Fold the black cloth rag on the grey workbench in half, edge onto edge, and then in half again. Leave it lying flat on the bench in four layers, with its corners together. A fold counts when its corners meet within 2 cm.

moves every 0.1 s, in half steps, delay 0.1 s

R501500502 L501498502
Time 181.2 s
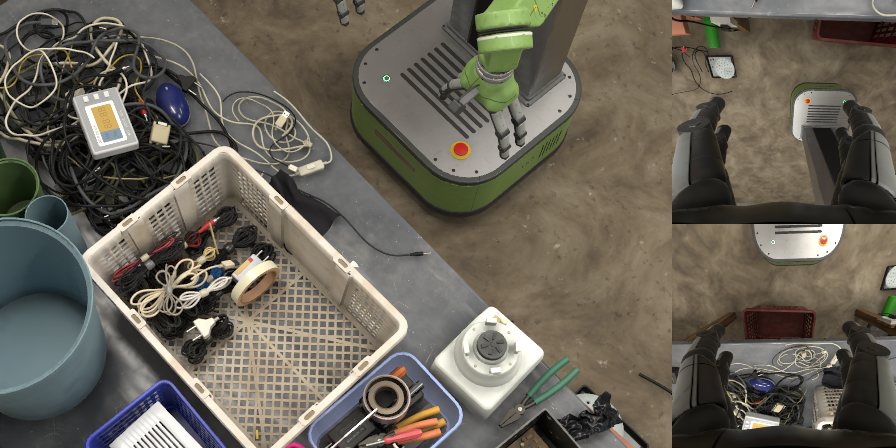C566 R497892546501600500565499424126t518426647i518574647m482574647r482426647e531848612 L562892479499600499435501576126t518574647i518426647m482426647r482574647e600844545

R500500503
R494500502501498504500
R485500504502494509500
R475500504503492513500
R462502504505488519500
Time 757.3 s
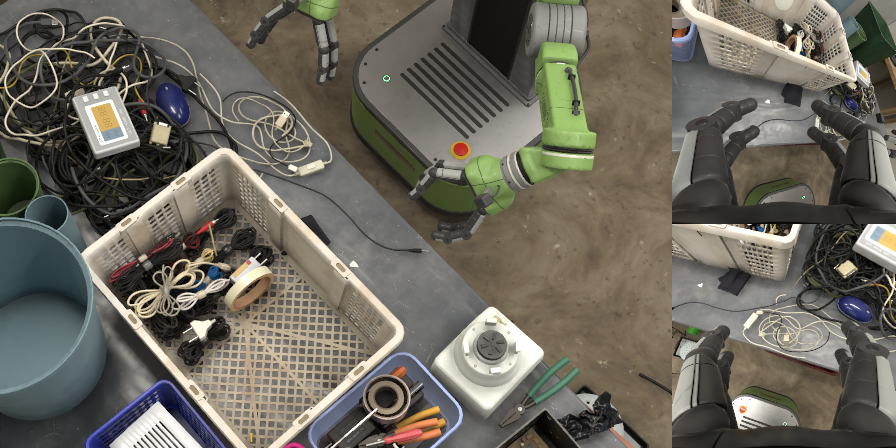C566 R482899514467579448415500553126t517429648i518573647m482572647r482427647e526902598 L539897438422560486449450570060t518538647i518462647m482462646r482538646e596886518

hold
hold
hold
hold
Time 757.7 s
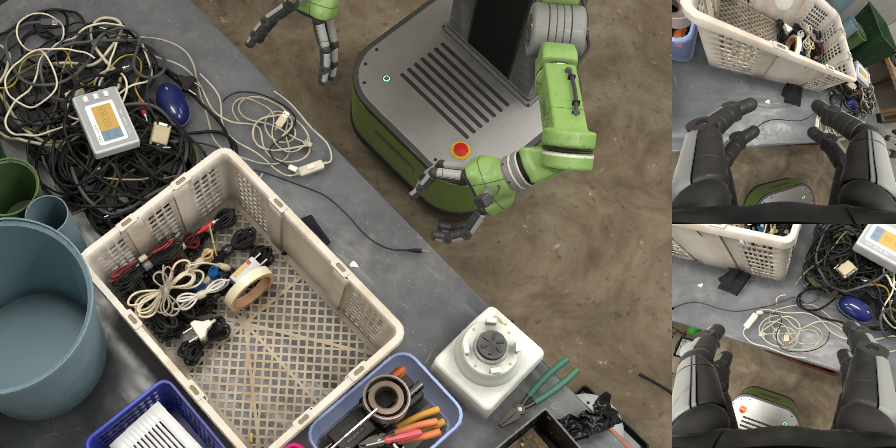C566 R482899514467579448415500553126t519426646i518574647m482575647r482426647e526902598 L539897438422560486449450570060t518538647i518462647m482462646r482538646e596886518

hold
hold
hold
hold
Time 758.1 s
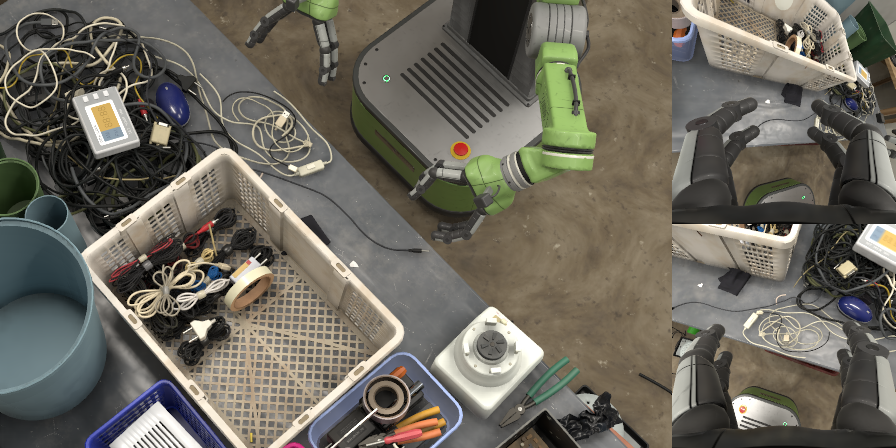C566 R482899514467579448415500553126t519426646i518574647m482575647r482426647e526902598 L539897438422560486449450570060t518538647i518462647m482462646r482538646e596886518

hold
hold
hold
hold
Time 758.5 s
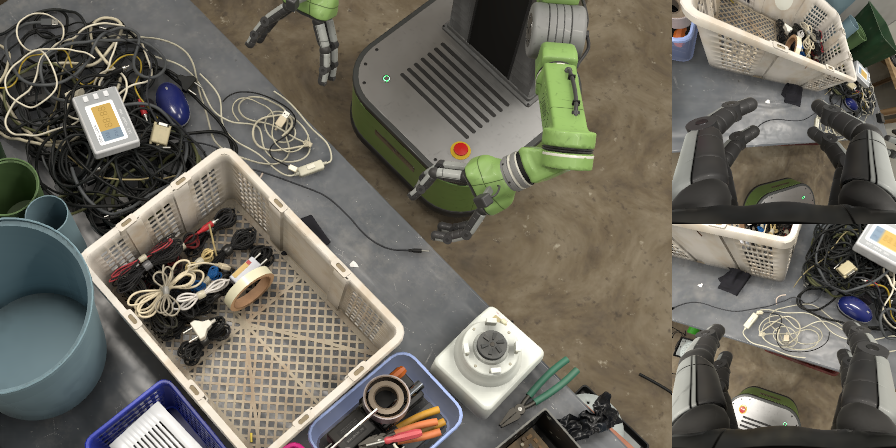C566 R482899514467579448415500553126t519426646i518574647m482575647r482426647e526902598 L539897438422560486449450570060t518538647i518462647m482462646r482538646e596886518

done
